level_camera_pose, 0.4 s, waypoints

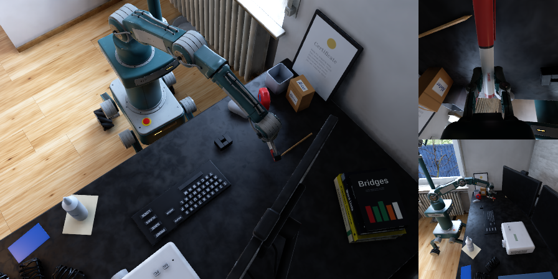R 214 1336 678, 13 96 24, -92 21 -32, 15. Camera 1435, 0 89 45, 100 0 0
R554834420513596524408521468015

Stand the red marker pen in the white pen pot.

R553818434533574558409541499000
